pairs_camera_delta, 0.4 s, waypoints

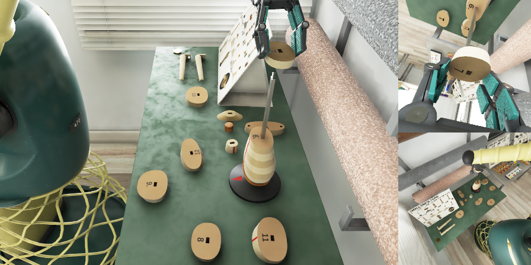R 160 -168 648, 7 100 -2, 100 -6 7, 57. Base. Camera 698, 1 -75 -66

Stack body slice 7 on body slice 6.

position x=-9 y=+23 z=-3 rotation rx=-0.4 ry=+3.3 rz=+3.2 grip=-14 | base forward=+0 left=+0 turn_left=+0.0
